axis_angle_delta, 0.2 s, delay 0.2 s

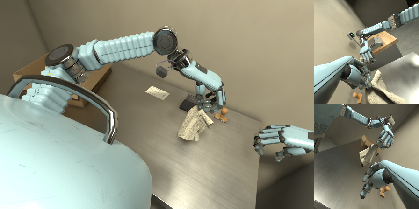R 560 -316 1039, 1 0 -100, 7 100 0, 31, tips 16 65 127, 25 113 127, 7 113 127, -11 114 123, -28 117 106. L 537 -68 1134, 0 -1 -100, -29 96 0, 0, tips 16 -79 126, 26 -92 127, 7 -94 127, -11 -90 122, -28 -93 106. Camera 135 -91 1462, 66 33 -68, 51 -85 9

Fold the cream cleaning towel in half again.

right position: 0.0 0.0 0.0; gripper: 3.2; thumb: 0.0 0.0 0.0; index: 0.0 0.0 0.0; middle: 0.0 0.0 0.0; ring: 0.0 0.0 0.0; little: 0.0 0.0 0.0
left position: -0.7 -0.1 5.3; rotation: 0.04 -0.17 0.99 2.1; thumb: 0.1 -0.7 -0.3; index: -0.1 0.4 -0.1; middle: 0.0 0.2 -0.1; ring: 0.0 0.0 0.0; little: 0.0 0.0 0.0
